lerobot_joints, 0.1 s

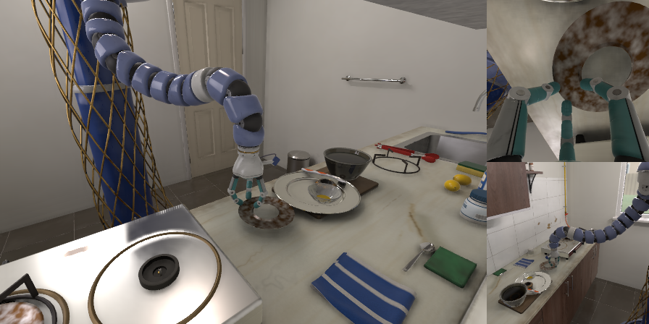R joints 56 12 -23 15 -38 -35 52, 710 -508 55, -1 -1 -100, 5 -100 1, 35, tips 0 -23 145, 27 15 147, -21 9 145. Torso joints 788. Camera 804 -1094 433, -16 91 -39, 98 17 -1
{"j1.pos": 56.4, "j2.pos": 12.0, "j3.pos": -23.1, "j4.pos": 15.0, "j5.pos": -37.7, "j6.pos": -34.6, "j7.pos": 52.2, "grip.pos": 25, "thumb_x.pos": 0.0, "thumb_y.pos": -22.8, "thumb_z.pos": 145.1, "index_x.pos": 27.1, "index_y.pos": 14.9, "index_z.pos": 147.0, "middle_x.pos": -20.6, "middle_y.pos": 9.5, "middle_z.pos": 144.9, "t1.pos": 788.0}

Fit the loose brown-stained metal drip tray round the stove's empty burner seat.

{"j1.pos": 55.9, "j2.pos": 12.0, "j3.pos": -23.2, "j4.pos": 15.9, "j5.pos": -38.4, "j6.pos": -35.5, "j7.pos": 50.8, "grip.pos": 14, "thumb_x.pos": 0.0, "thumb_y.pos": -17.8, "thumb_z.pos": 143.1, "index_x.pos": 14.1, "index_y.pos": 7.8, "index_z.pos": 142.0, "middle_x.pos": -12.6, "middle_y.pos": 7.4, "middle_z.pos": 141.9, "t1.pos": 788.0}
